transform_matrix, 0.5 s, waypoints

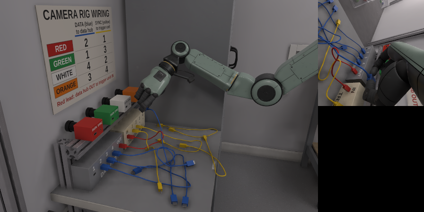R 738 279 164, 48 20 -85, -27 96 8, 3, tips 22 40 128, 24 70 131, 8 54 76, -13 52 67. Camera 197 963 512, 53 -77 -36, -83 -56 0
matrix: -0.831 -0.273 0.485 0.738 -0.196 0.959 0.205 0.279 -0.521 0.075 -0.850 0.164; gripper: 0.003; thumb: 0.022 0.040 0.128; index: 0.024 0.070 0.131; middle: 0.008 0.054 0.076; ring: -0.013 0.052 0.067

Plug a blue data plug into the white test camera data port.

matrix: -0.810 -0.280 0.515 0.771 -0.180 0.955 0.236 0.294 -0.558 0.098 -0.824 0.167; gripper: 0.000; thumb: 0.023 0.050 0.124; index: 0.026 0.060 0.126; middle: 0.008 0.053 0.077
